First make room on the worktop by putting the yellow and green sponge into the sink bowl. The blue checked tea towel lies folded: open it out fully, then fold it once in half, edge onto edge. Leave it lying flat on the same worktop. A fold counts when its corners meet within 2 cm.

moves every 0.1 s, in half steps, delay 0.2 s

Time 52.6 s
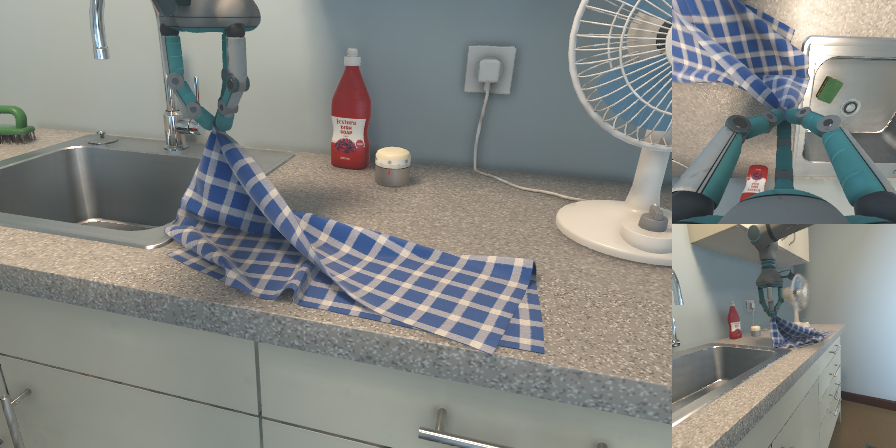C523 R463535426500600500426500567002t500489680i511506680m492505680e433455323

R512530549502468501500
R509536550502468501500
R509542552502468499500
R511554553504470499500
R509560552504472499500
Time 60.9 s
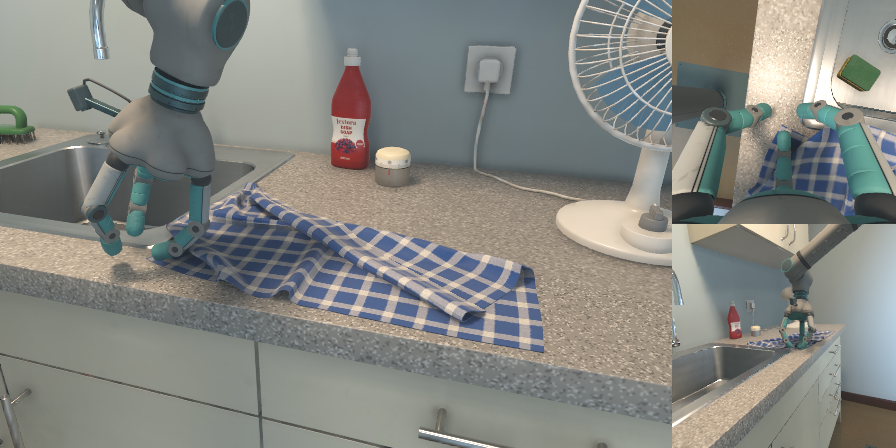C523 R440566391463593505556519581042t500469679i527515679m474516679e433447301

R486498476m498500501
R491488487
R499472496
R511460499501496498500
R523456498500492494500m501500499
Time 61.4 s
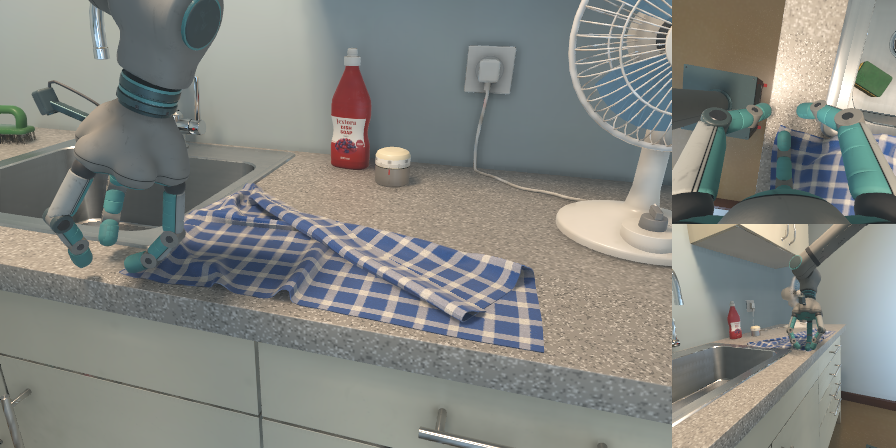C523 R436564385463593504556519581042t500469679i527515679m473516679e431445294

R541464494501482490500
R556476492502474486500
R565482490503472482500
R567484489503472480500
R569484489503472480500
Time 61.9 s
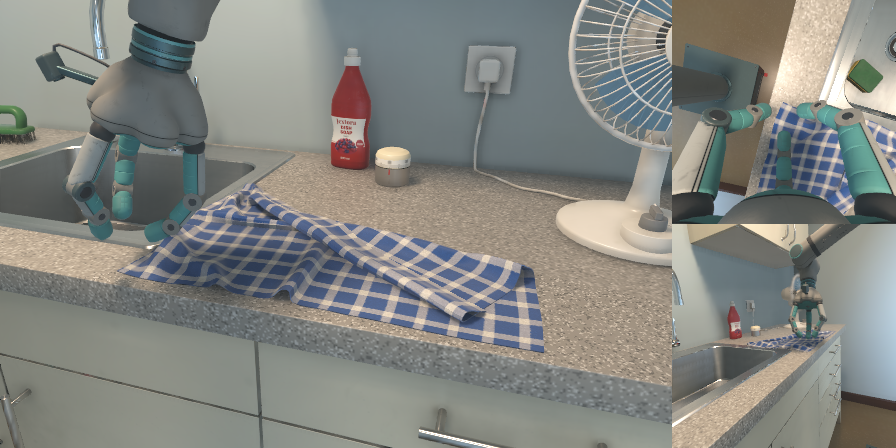C523 R447555383471596501544513589042t500469679i527515679m474515679e431443292

R570484487503470480500
R570484487503470480500
R568486487503472480500
R568488487503472480500
R571492488503470480500
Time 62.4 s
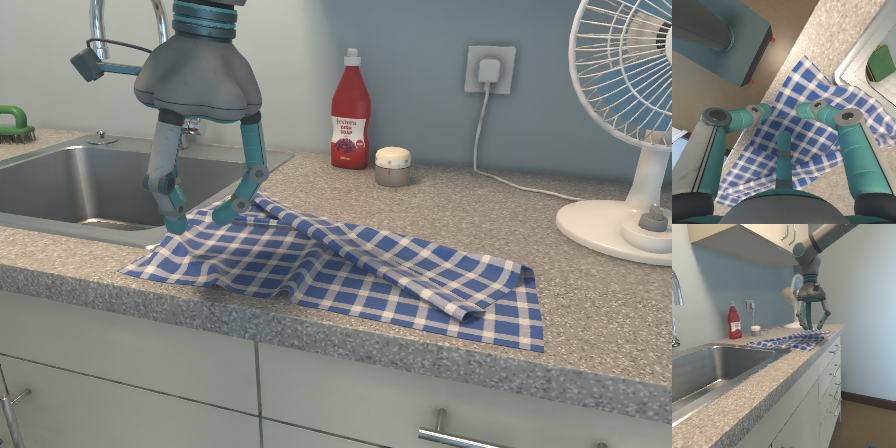C523 R467550379488599499519503598042t500469679i527515679m474515679e432443289

R581494484502470486500
R592498479502472494500
R601502477501472498500
R602506475499472498500
R599506477499470498500
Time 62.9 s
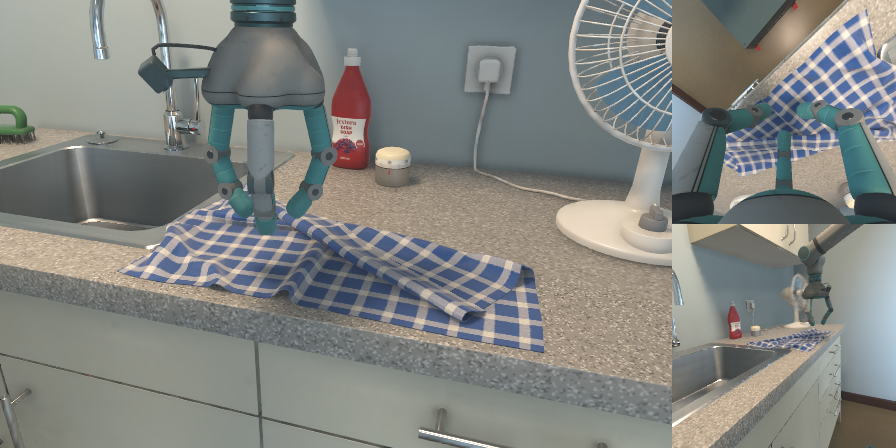C523 R490549375499600500491500600042t500469679i527515679m474515679e436444291

R599506477501470498500
R597508476501472498500
R593508477501474498500
R582506480501478498500
R566504484499482498500
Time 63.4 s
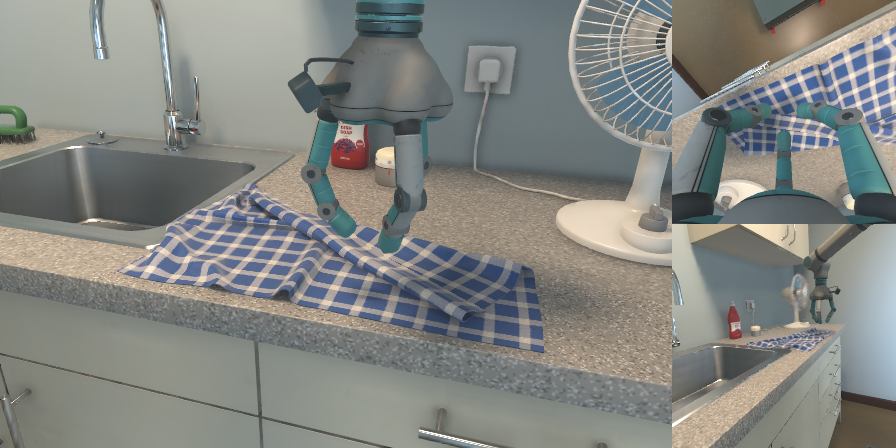C523 R518551368499600500464500593042t500469679i527515679m474515679e446447298

R548502490499486498500
R531502492501492498500
R516500496501496498500
hold
hold
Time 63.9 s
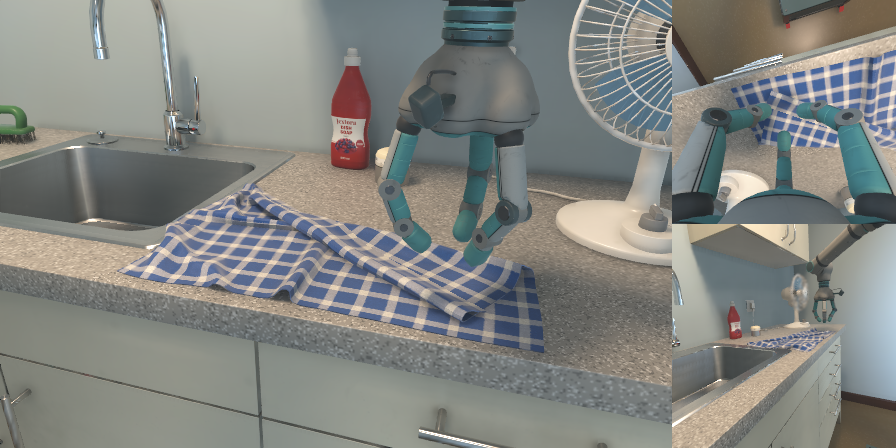C523 R532552364499600500451500587042t500469679i527515679m474515679e452449301

hold
R501514498500496500500
R503526495500492500500
R506536491500488500500
R506540491500486500500
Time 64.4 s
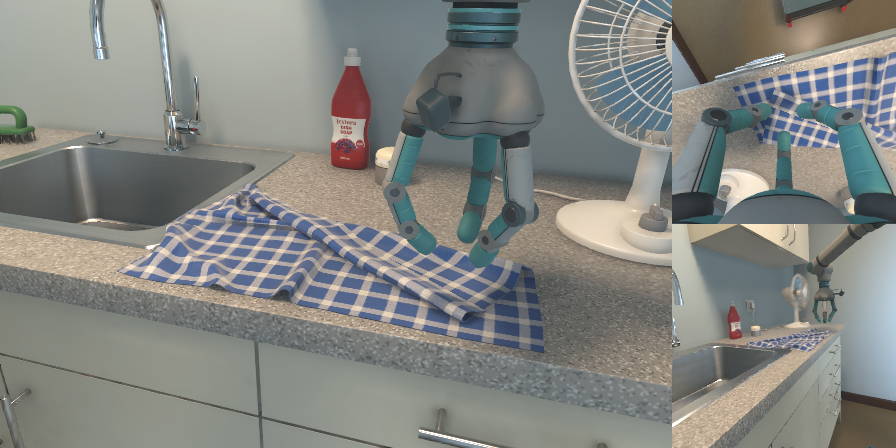C523 R533554364500600500449500586042t500469679i527515679m474515679e453450302

R506538493500488500500
R503530495
R502524499500498500500
R501520498
R500510500
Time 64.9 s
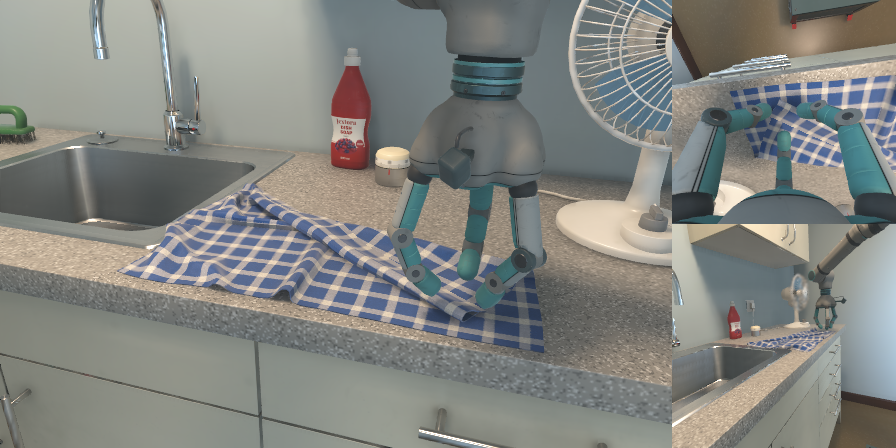C523 R534563363500600500441500581042t500469679i527515679m474515679e455452304

R500504500
R500500500
hold
hold
hold
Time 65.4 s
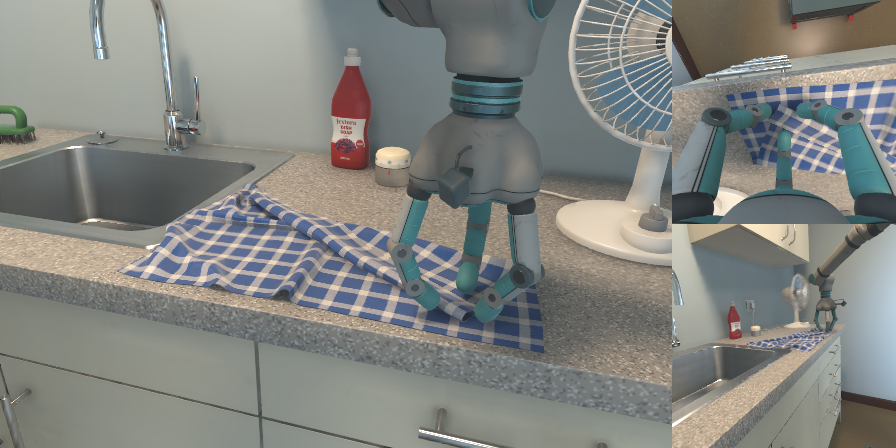C523 R534566362500600499441500581042t500469679i527515679m474515679e456452304

R499504502
R501510504
R501510502
R500506500
R500502500
hold
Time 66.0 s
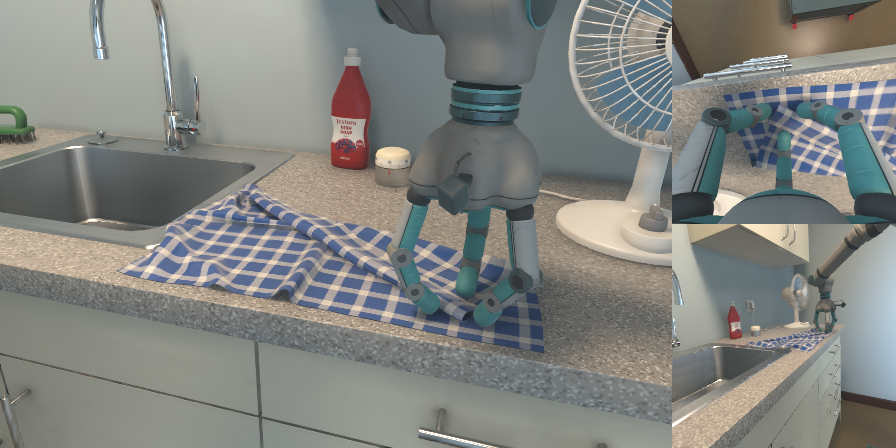C523 R534567363500600499441500581042t500469679i527515679m474515679e456453305

Rt500505500i496498500m504498500
hold
Rt500505500i496498500m504498500
Rt500505500i496497500m504498500
Rt500505500i496497500m504498500
Rt500505500i496497500m504497500
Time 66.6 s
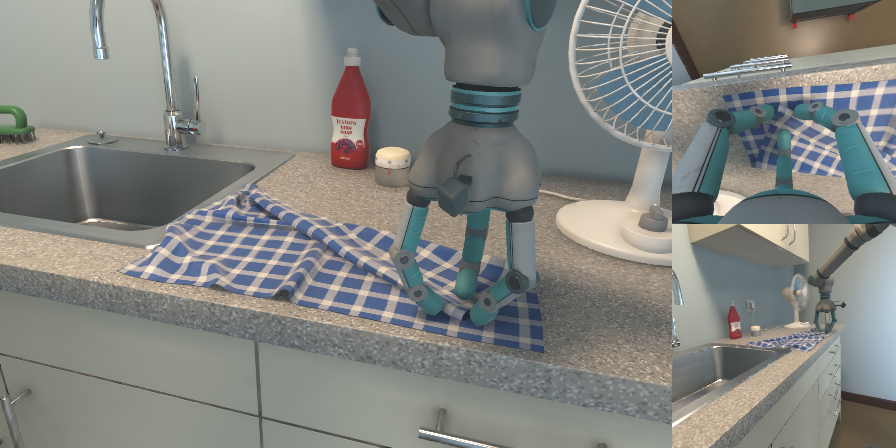C523 R534568363500600499441500581032t500475679i523513679m478513679e456453305

Rt500505500i495498500m504497500
Rt500505500i495498500m504497500
Rt500505500i495497500m504498500
Rt500505500i495497500m504498500
Rt500505500i495497500m504497500
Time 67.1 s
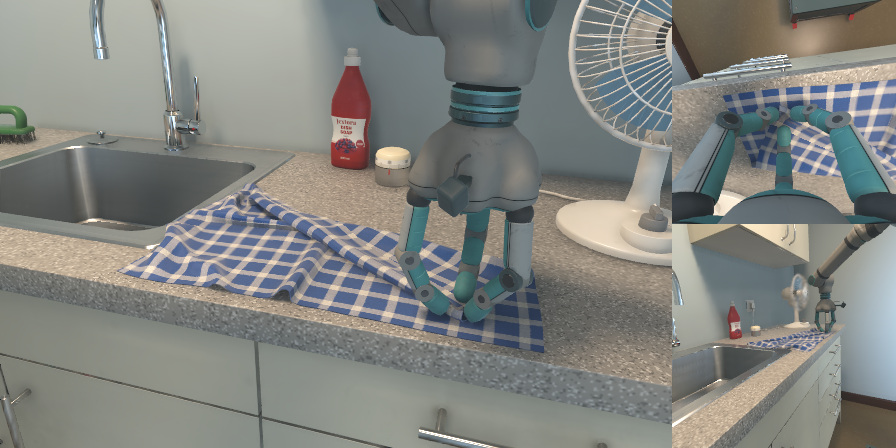C523 R534567363500600500441500581017t500483679i516510679m483510679e456453305

Rt500505500i495497500m504497500
Rt500506500i494497500m505497500
Rt500506500i494497500m505497500
Rt500506500i494496499m505497500
Rt500508499i492495498m507496499
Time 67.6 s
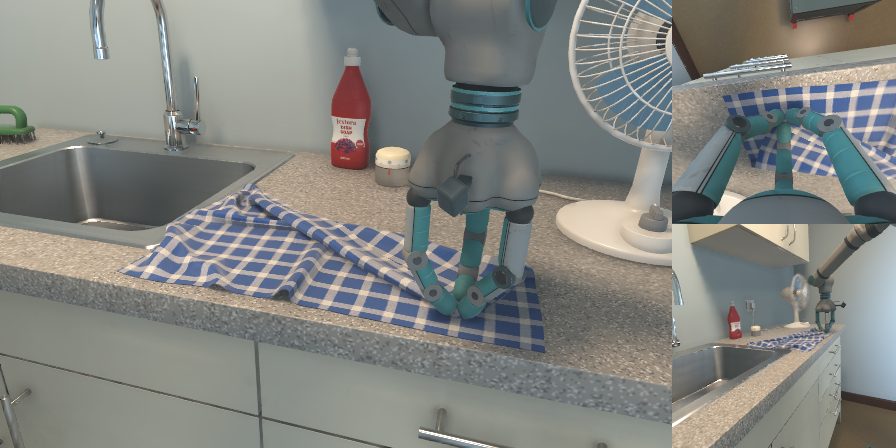C523 R534567363500600500441500581004t500490680i510506680m489506680e456453305

Rt500503498i496497497m508496498
Rt500510495i489492493m510494494
Rt500516492i482489489m516491490
Rt500519490i477486485m520488486
R500500500t500518490
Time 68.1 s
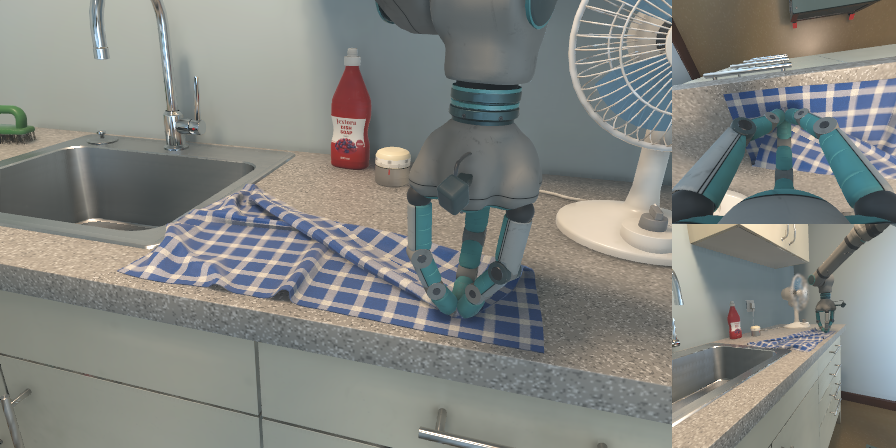C523 R534567363500600500441500581000t500492681i509506682m491505681e456453305

R501490504
R504478509
R508460517
R509448521
R509446521
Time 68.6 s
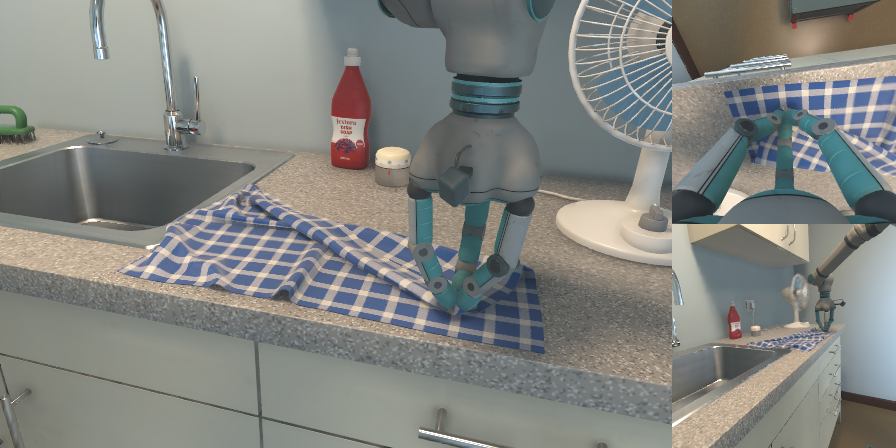C523 R535564364500600500441500581000t500493681i508507682m494505680e456453305

R508456517
R504474509
R501492504
hold
hold
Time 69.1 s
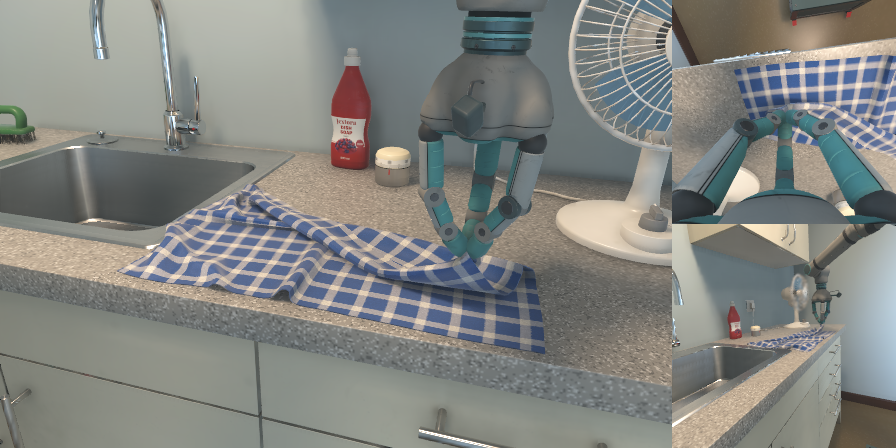C523 R537553369500600499441500581000t500493681i508507682m493505680e456452305

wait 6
R505482512503498497500
R512464526505496495500
R517448538505494495500
R523444545506494493500
R529444555509492490500
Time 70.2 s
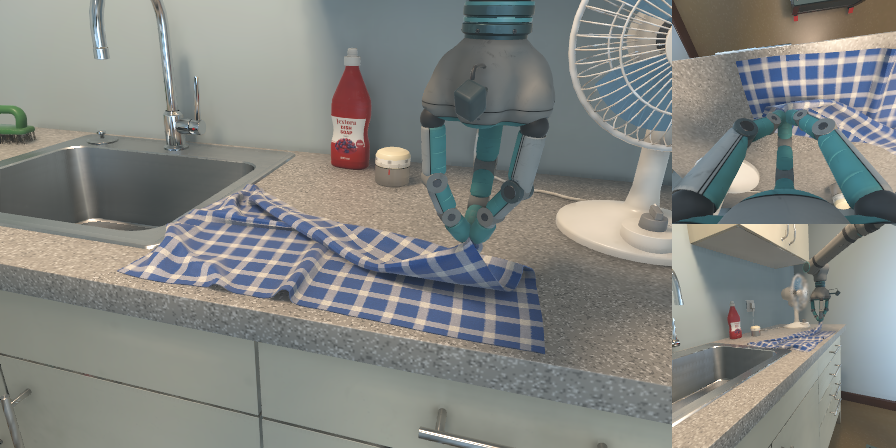C523 R539548373502600502439500580000t500493681i508507682m493505680e456452306

R534454565511490489500
R539470570514488485500
R543486573515488483500
R545502574515488483500
R545518572515488483500
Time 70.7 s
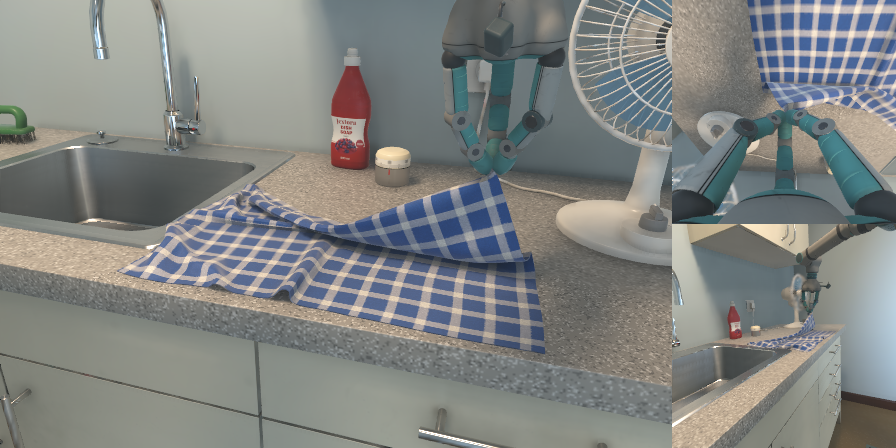C523 R548535391512598512432499573000t500493681i508507682m493505680e460456313

R544530568515488483500
R543540563513488483500
R539546556512490485500
R533548546510492486500
R529548539507494489500
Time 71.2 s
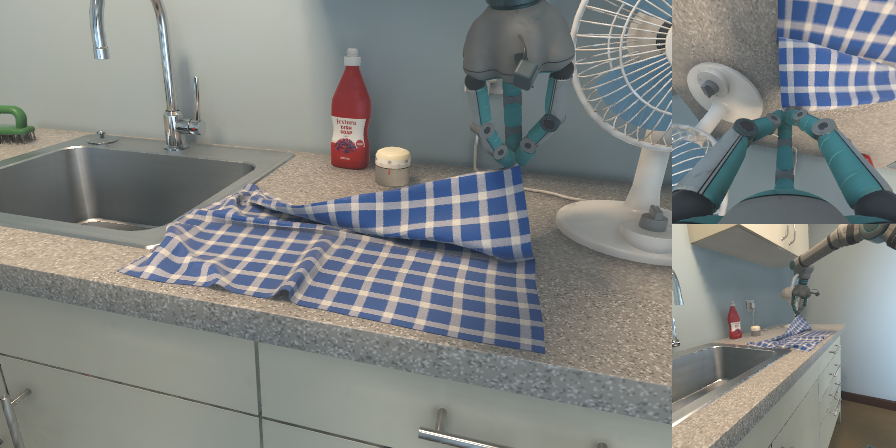C523 R561543410524594526424502565000t500493681i508507682m493505680e466465321

R524548533506496493500
R523550529505498495500
R522550527505498495500
R521550524503498495500
R521546522503498495500
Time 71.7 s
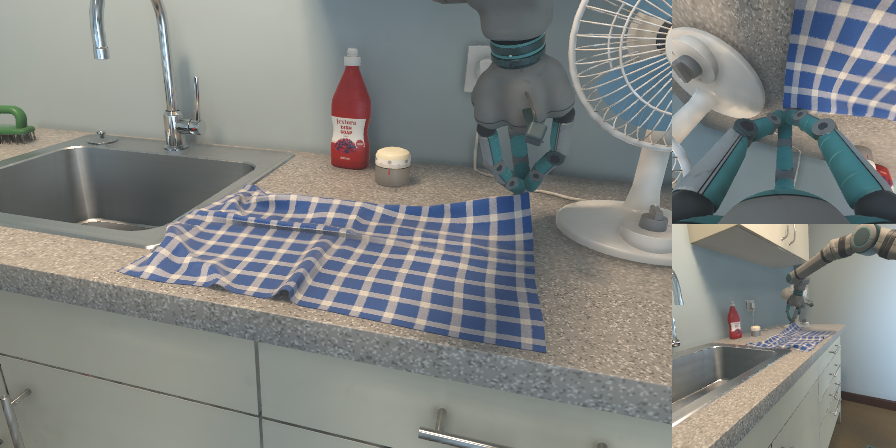C523 R569556420529590531422504562000t500493681i508507682m493505680e471474328

R518538519503498495500
R511526513
R504512507
R502504501502500499500
hold
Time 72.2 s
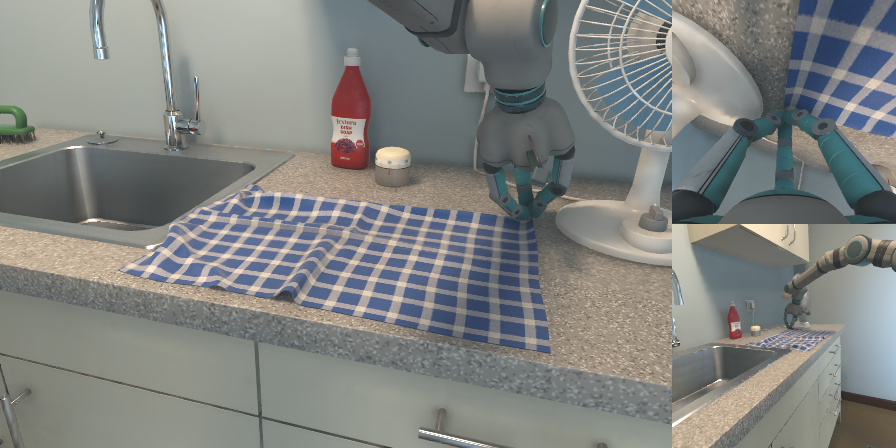C523 R573566426531589534421505561000t500493681i508507682m493505680e473480332

R500500500
Rt500517490i480486485m517489487
Rt500509493i487490489m510493491
R500498500t500490500i502499495m496501497
Rt500490497i513505498m487506499
R500496500t500496499i503500499m496501501
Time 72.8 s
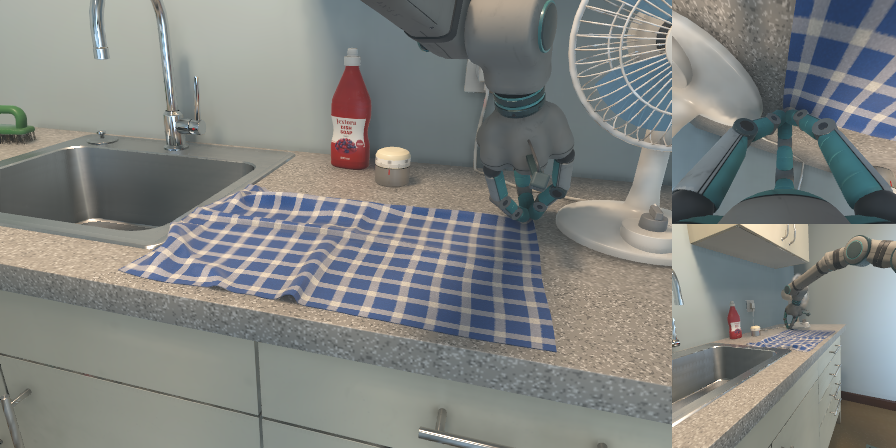C523 R573566426532588535421505561000t500493680i508507681m493505679e473480331

R497486495t500489499i511506501m490506501
R492472490t500492500i505503500m495503500
R489460480t500485500i512507500m488507500
R486456467496500501500
R485464446490502499500
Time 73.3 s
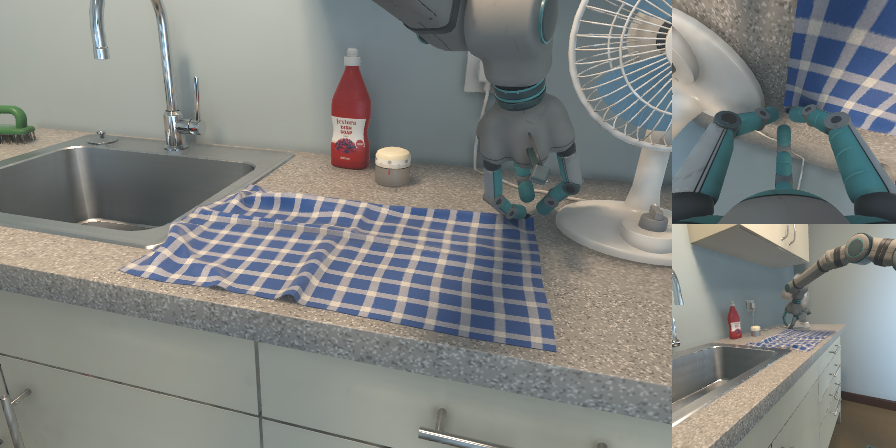C523 R572562424532588535421505561024t500478678i519511678m481511678e471476329

R484480427484502500500
R486490420482502499500
R490492421484504500500
R492496430485504500500
R494496445486502498500
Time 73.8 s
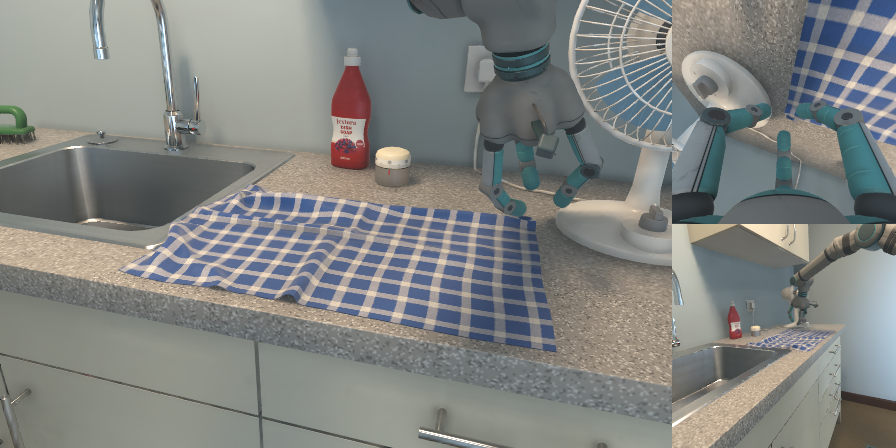C523 R568555406533591524422513561042t500469679i526515679m473515679e466465320

R496498460490502499500
R496498474494502500500
R497498487
hold
R500498500498500499500
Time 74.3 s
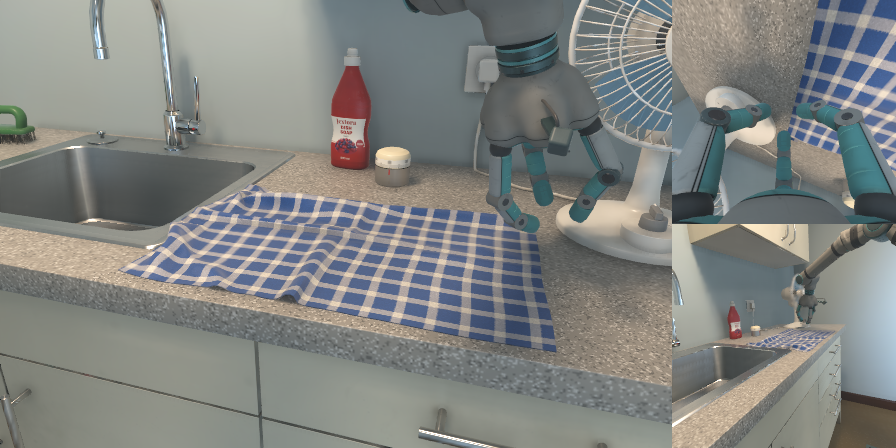C523 R567555394534593515423518561042t500469679i526515679m473515679e463461316

R500500500
hold
R500502500
R500512500
R500526500
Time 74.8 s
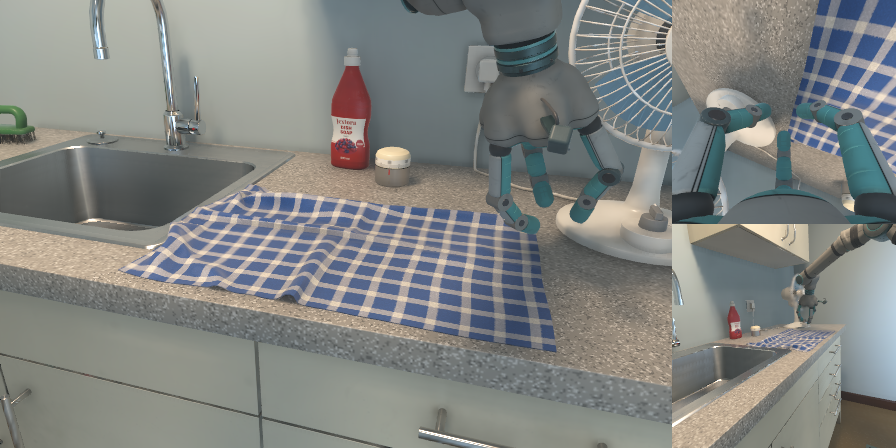C523 R567554394534593515423519561042t500469679i526515679m473515679e463461316

R500530500
R500528500
R500526500
R500524500
R501512498
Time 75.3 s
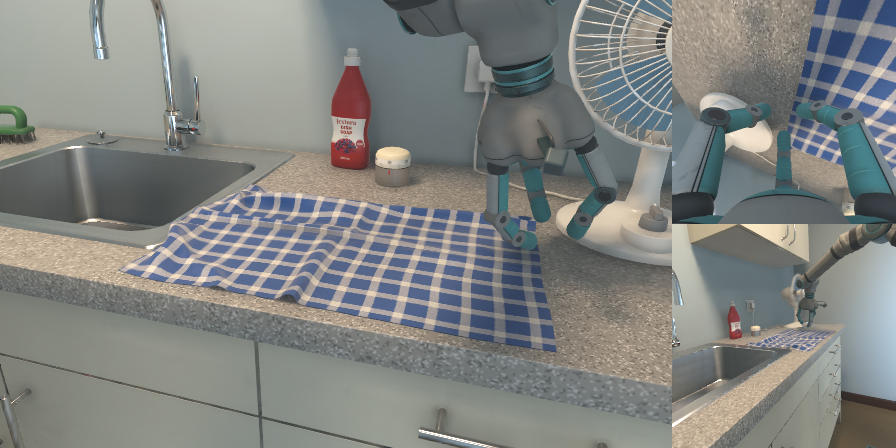C523 R567561394534593515423519561042t500469679i526515679m473515679e464463317

R501504498
R500498500
hold
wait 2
R499506502
R499510502
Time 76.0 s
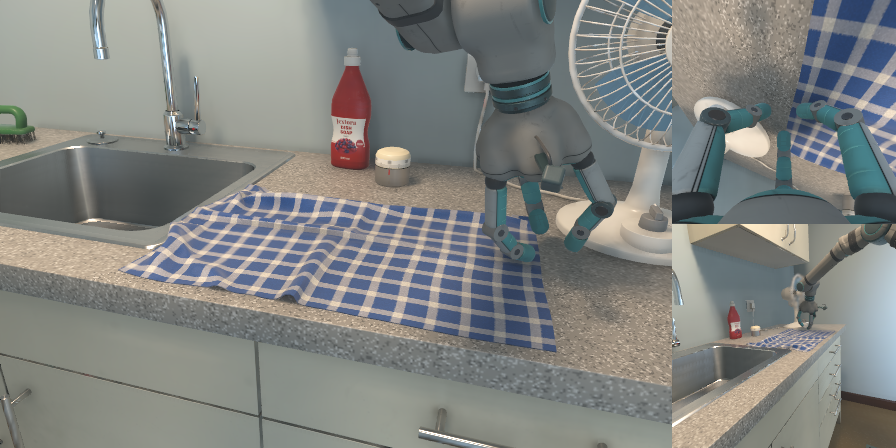C523 R567564393534593515423519561042t500469679i526515679m473515679e465464317

R499510502
R502506501
R507504498
R514500495
R516500494
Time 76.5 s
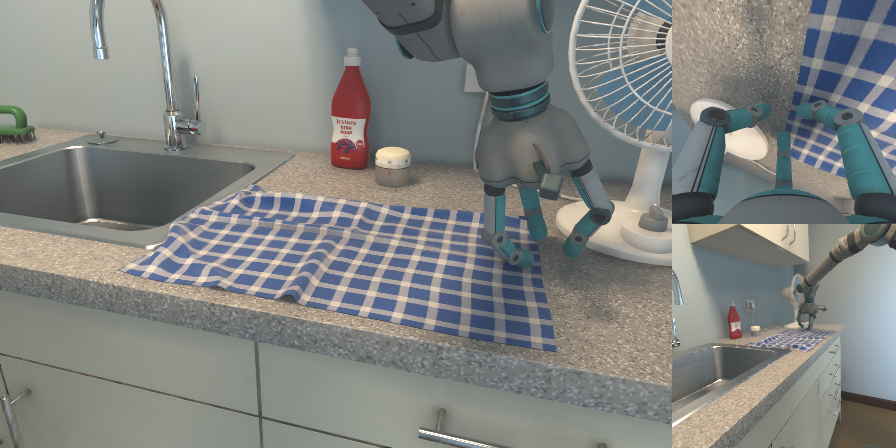C523 R567566394534593515423519561042t500469679i526515679m473515679e465464318

R518500494i501500500
R518500494
R516498496
R509486498
R500474500
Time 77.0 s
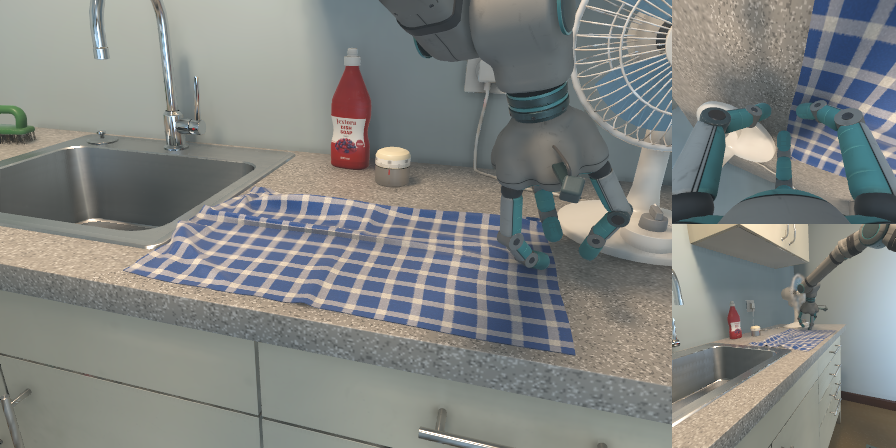C523 R572566392534593515423519561042t500469679i527515679m473515679e468466318

R486458507499498502500
R469452517498496506500
R447460529497494510500
R425478540496492514500
R415484546496490515500
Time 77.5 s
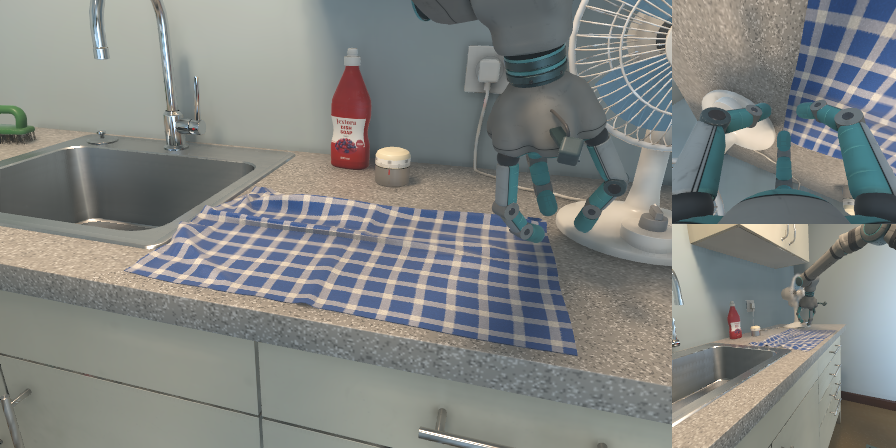C523 R565556396530594515421516559042t500469679i527515679m473515679e465463318

R413482547495488517500
R411484547495488517500
R411486549495488517500
R412488551497488518500
R414492552497488518500
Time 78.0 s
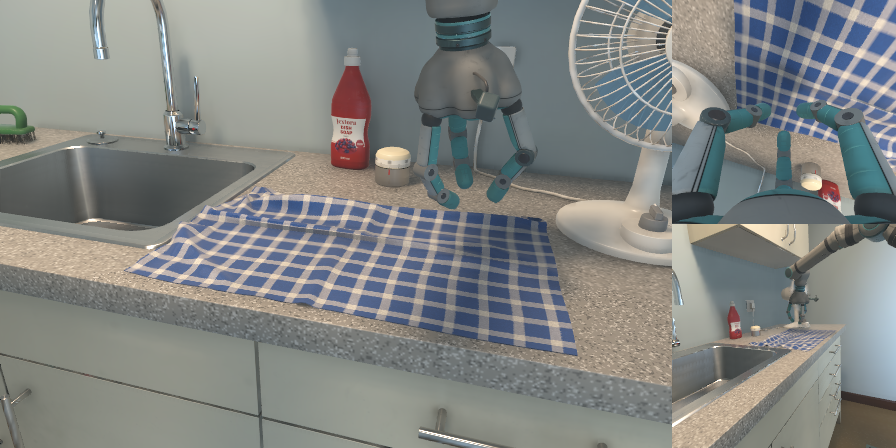C523 R540551409515598513413507549042t500469679i527515679m473515679e459462322

R414494552497488512500
R412498551497488505500
R411498553497490503500
R413502554497490503500
R413506554498488501500
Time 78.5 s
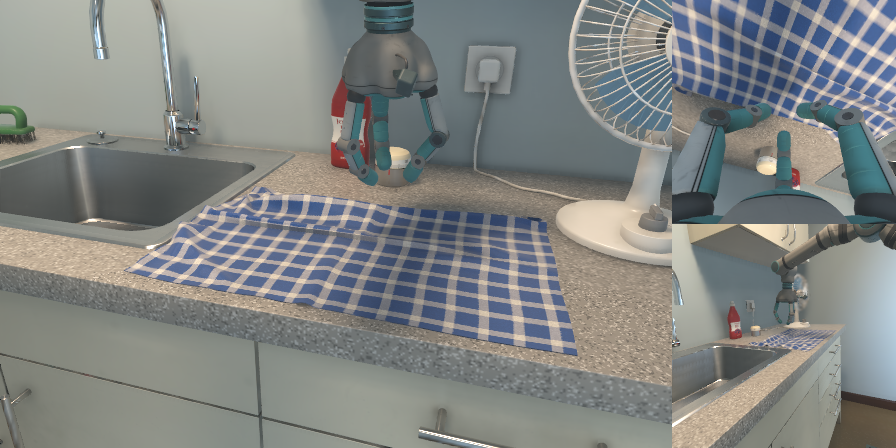C523 R515550423505599511408501539042t500469679i527515679m473515679e452463328

R413508556498488501500
R413504556498488501500
R415506554498488501500
R418504553499488502500
R421504549497490503500
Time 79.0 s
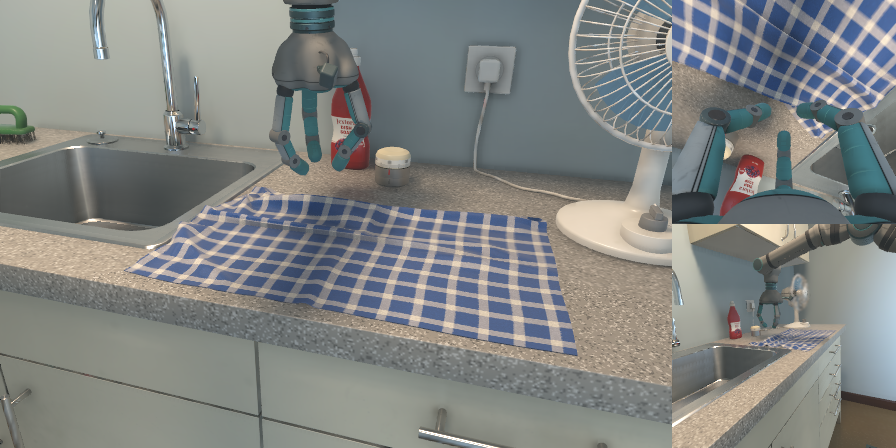C523 R491552439504600508404501529042t500469679i527515679m473515679e444468336

R430504544498492501500
R443506537499492502500
R460502527
R475502516499496502500
R488500507
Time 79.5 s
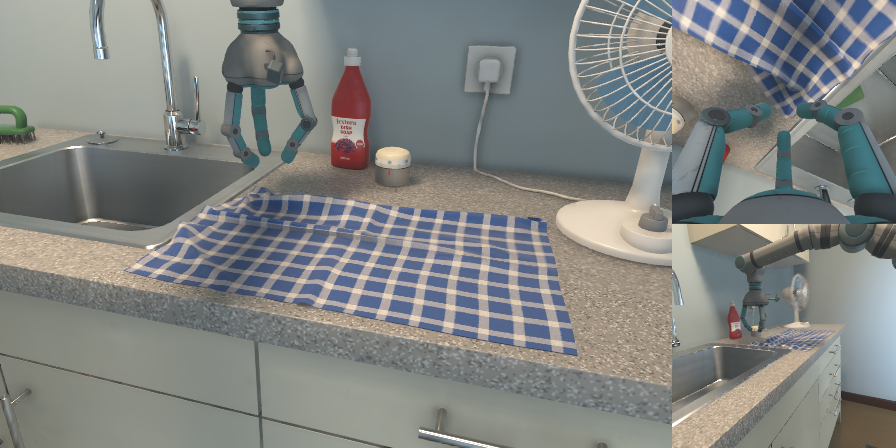C523 R473553450502600507402500521042t500469679i527515679m473515679e438474344

hold
hold
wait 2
R498510506498500499500
R495524511496500501500
R491536512493500502500
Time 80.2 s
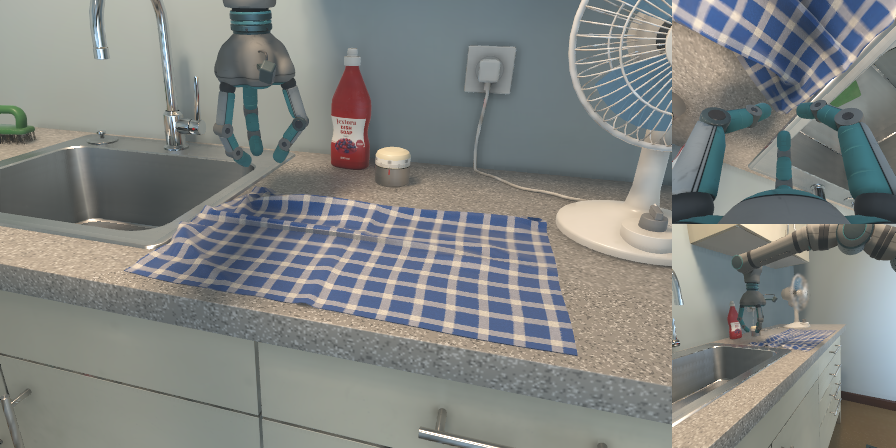C523 R472553451501600506402500520042t500469679i527515679m473515679e438476345

R492538514493500502500
R493538511494500500500
R496530507496500501500
R497522503
R499520502
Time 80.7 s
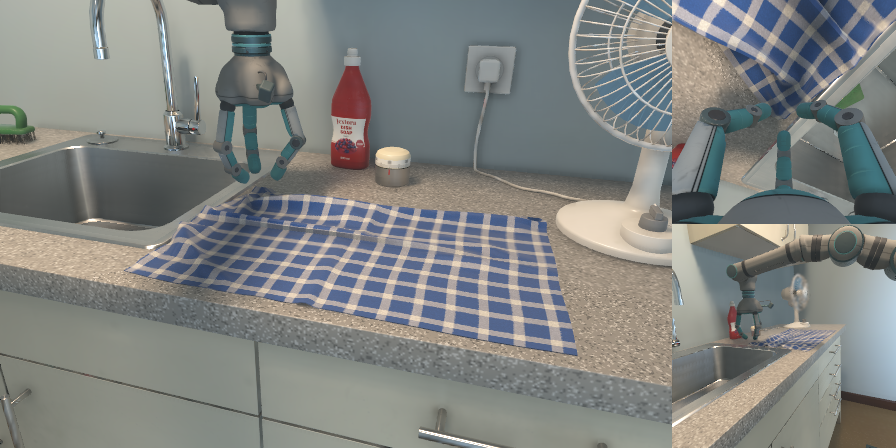C523 R470563454500600500402500520042t500469679i527515679m473515679e438486352

R500512500
hold
hold
hold
R499504504
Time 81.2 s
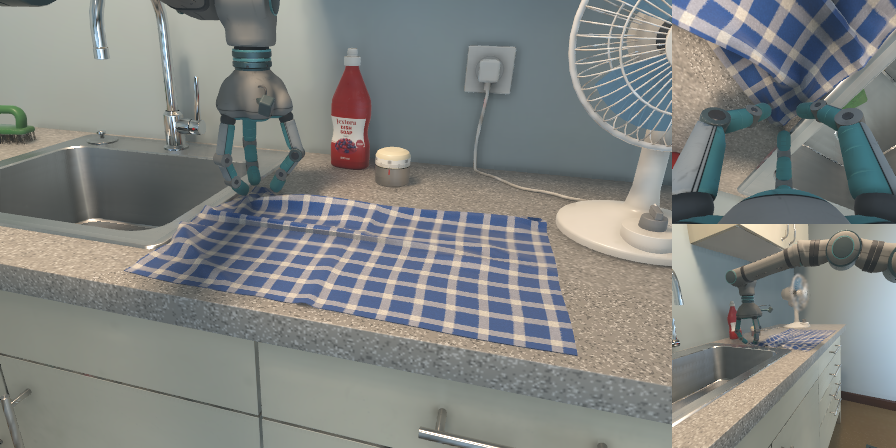C523 R469567454500600500402500520042t500469679i527515679m473515679e438487352

R500508506
R501510504
R500506500
R500504500
R500502500
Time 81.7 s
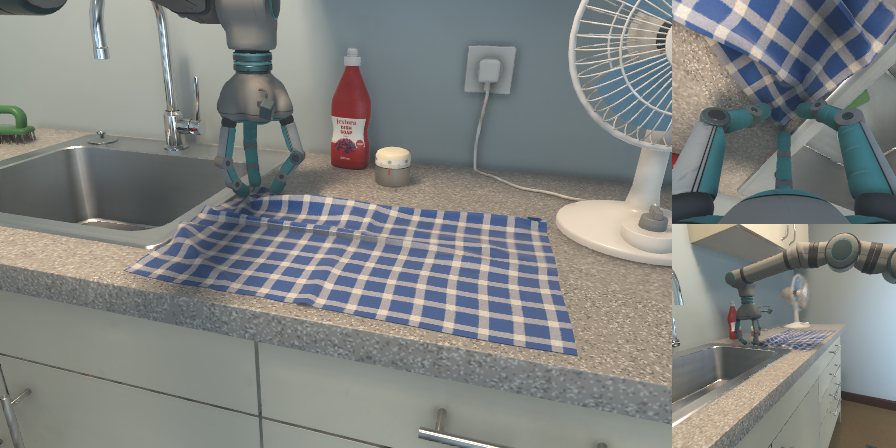C523 R470568455500600500402500520042t500469678i527515679m473515679e438488353

hold
Rt500504500i496498500m504498500
hold
Rt500504500m504498500
Rt500504500i496498500m504497500
Rm504497500
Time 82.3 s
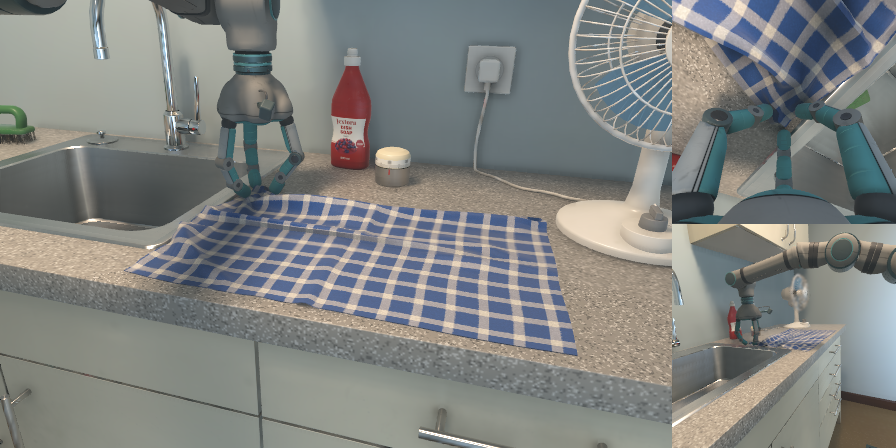C523 R470568455500600500402500520035t500473678i524513678m476514679e438488353

Rt500504501i496498501m504497500
Rt500504501i496498501m505498500
Rt500504500i496498500m505498500
Rt500505500i495497500m505498500
Rt500505500i495497500m505497500
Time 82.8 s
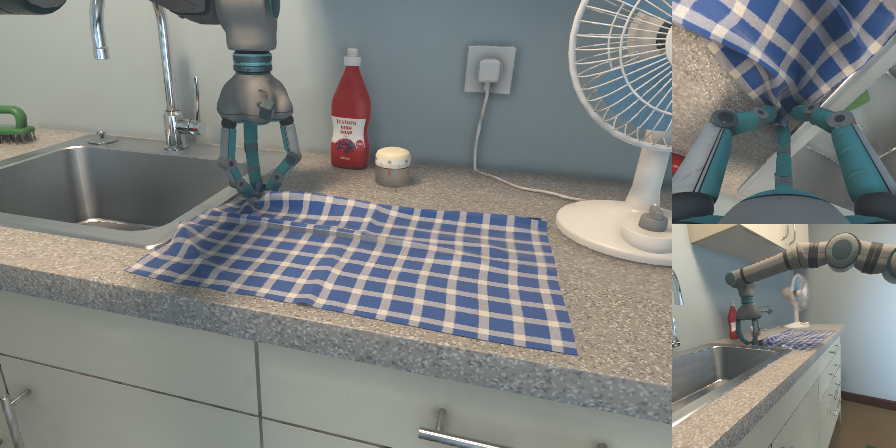C523 R470568455500600500402500520022t500479679i518511679m482510679e438488353

Rt500505500m505497500
Rt500505500i495497500m505497500
Rt500505500i495497500m505497499
Rt500505500m505497499
Rt500505500i495497500m506496499
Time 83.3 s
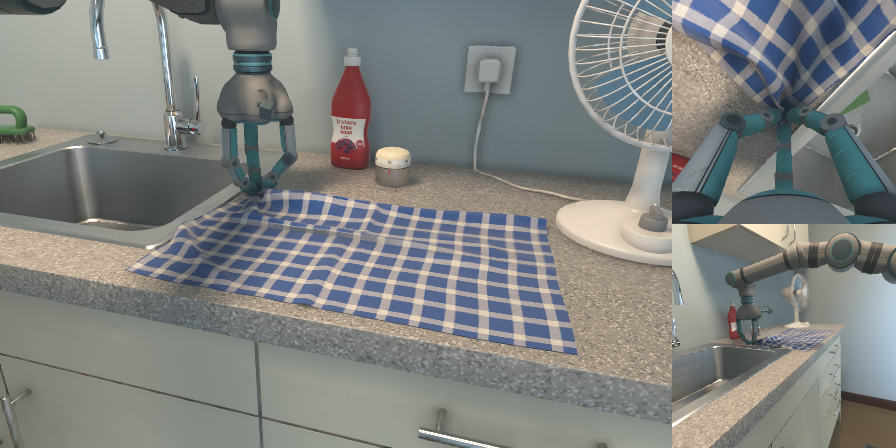C523 R470568455500600500402500520007t500487679i511507679m489507680e438488353

Rt500502499i494497499
Rt500501499i493496499m502498498
Rt500508496i492495495m509494494
Rt500513494i487493491m516492490
Rt500517492i482490487m521489487
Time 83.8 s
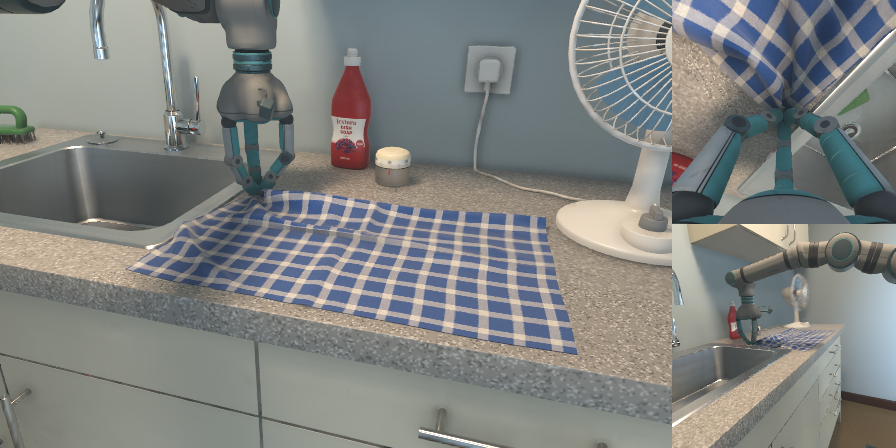C523 R469568455500600500402500520004t500487680i508504681m489505681e438488353

Rt500516492
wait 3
R498490501502500501500
R498474501504500499500
R499452504507500498500
R500438506509500498500
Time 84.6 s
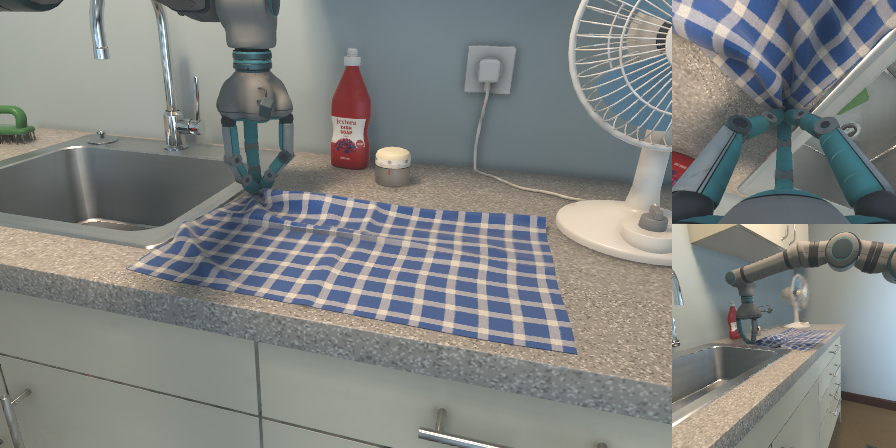C523 R469565455500600501402500520002t500489680i508506680m490506681e438487352

R498430506511500499500
R499426504511500497500
R499426504511500497500
R499432504511500497500
R499448502509500498500
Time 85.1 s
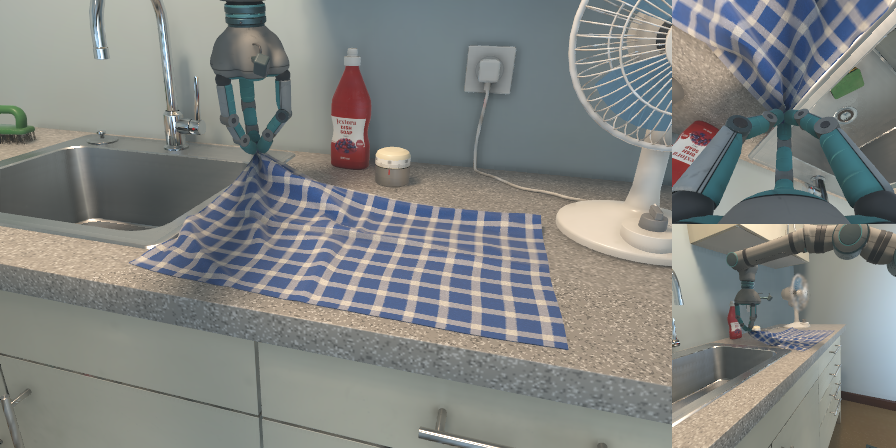C523 R469546457502599512402500520002t500489680i508506680m490506681e437477346

R499462502506500500500
R500482500
R500494500
R500500500500500500500
hold
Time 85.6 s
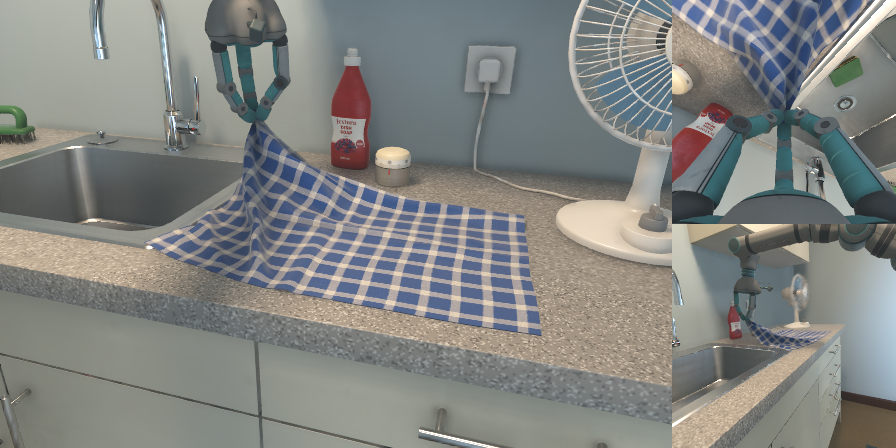C523 R469538458503599516402500520002t500489680i508506680m490506681e436473343

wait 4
R497520505
R493540513
R491560518
R490564520
R491566518
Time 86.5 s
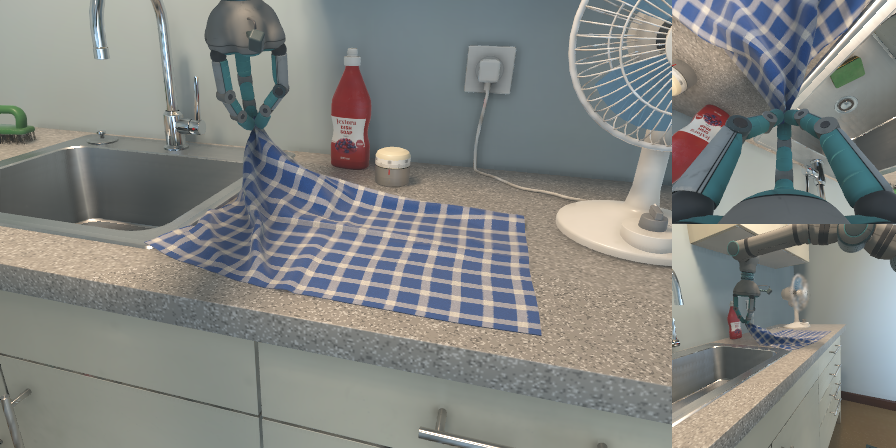C523 R468544460503599516402500520002t500489680i508506680m490506681e436476346

R492558516
R492554514
R493552511
R496542509
R496530507
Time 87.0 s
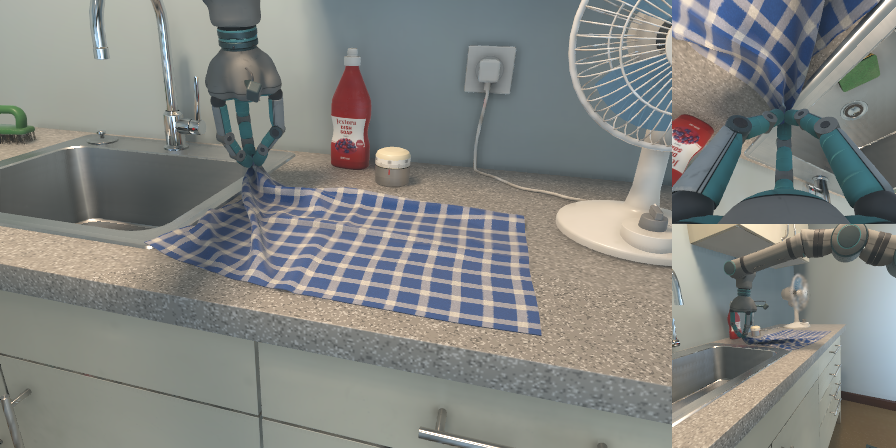C523 R466561464503599516402500520002t500489680i508506680m490506681e435483350

R499514504
R500504500
hold
hold
hold
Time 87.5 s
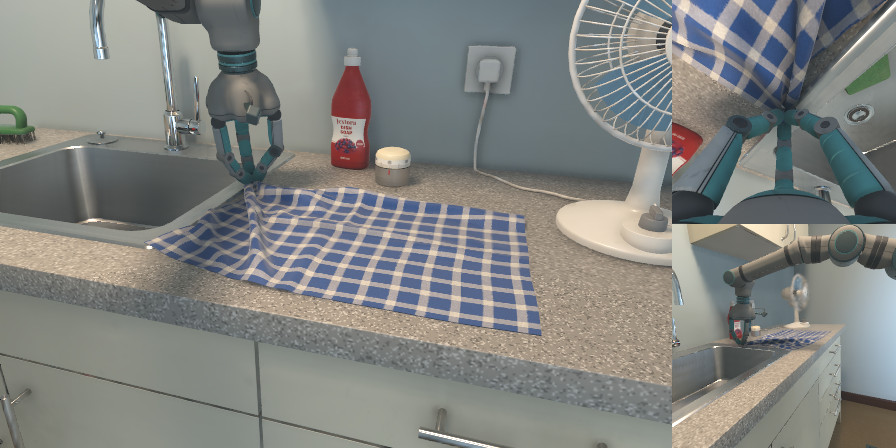C523 R465567465503599517402500520002t500489680i508506680m490506681e435485351

hold
R500498500t500512493i486491489m516490488
R500496500t500500497i498498495m504497494
Rt500489499i510504498m492504498
R500496500t500496500i504501500m497501499
R499482498t500485501i515508502m486508501
R500466492t500494500i507504501m493504501
R511452482498498499500t500486500i513507500m487507500
